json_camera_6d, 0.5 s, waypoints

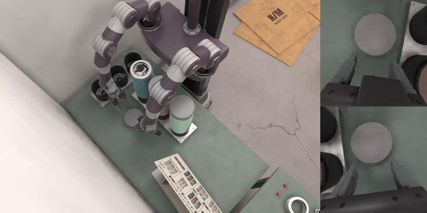R -217 0 1597, 34 59 73, -71 67 -22, 73. L -110 98 1558, -26 3 97, 72 -66 21, 72. Base. Camera 1574, -4 -35 -94
{"right": {"position": [-0.217, 0.000, 1.597], "rotation": [0.623, 0.446, -0.643, -0.707, 0.672, -0.219], "gripper": 0.073}, "left": {"position": [-0.110, 0.098, 1.558], "rotation": [-0.649, -0.746, -0.149, 0.716, -0.665, 0.212], "gripper": 0.072}, "base": [0.000, 0.000, 0.000]}

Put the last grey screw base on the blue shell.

{"right": {"position": [-0.208, 0.028, 1.660], "rotation": [0.616, 0.455, -0.643, -0.715, 0.666, -0.212], "gripper": 0.073}, "left": {"position": [-0.115, 0.115, 1.621], "rotation": [-0.654, -0.743, -0.143, 0.712, -0.668, 0.217], "gripper": 0.072}, "base": [0.000, 0.000, 0.000]}
